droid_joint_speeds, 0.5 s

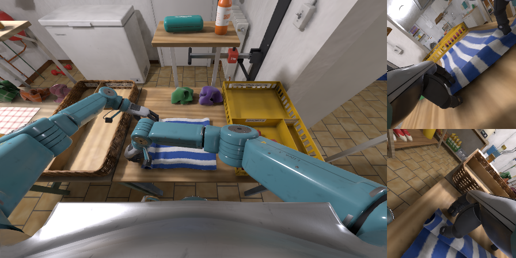R joints 59 -19 -89 61 58 -58 -10, 325 225 19, 0 -16 -99, 0 99 -16, 40, tips 15 17 125, 21 72 125, 4 72 125. L joints 60 34 -67 46 120 -71 -99, 523 228 21, 0 -21 -98, 0 98 -21, 37, tips 15 -21 124, 21 -74 126, 4 -73 126. Torso joints 338. Base. Head 0 57. Camera 127 0 580, 54 0 -84, 0 -100 0

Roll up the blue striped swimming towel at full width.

[0.04, 0.01, -0.03, 0.04, 0.01, -0.10, 0.05, 0.79, 0.000, 0.016, 0.000, 0.000, -0.013, 0.000, 0.000, -0.013, 0.000, -0.03, -0.04, 0.07, -0.08, 0.07, -0.05, -0.08, 0.89, 0.003, -0.037, -0.009, 0.000, 0.025, -0.007, 0.000, 0.014, -0.005, 0.000, 0.000, 0.000, 0.000, 0.00, 0.00]
